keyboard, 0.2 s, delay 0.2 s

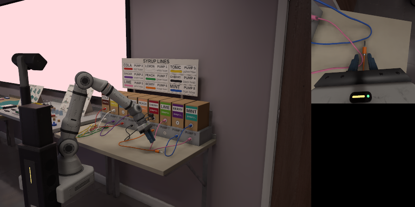R -23 562 1593, 49 85 -19, -35 0 -94, 27. Base. Camera 639, 0 20 98, 100 0 0

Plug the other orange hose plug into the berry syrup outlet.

-
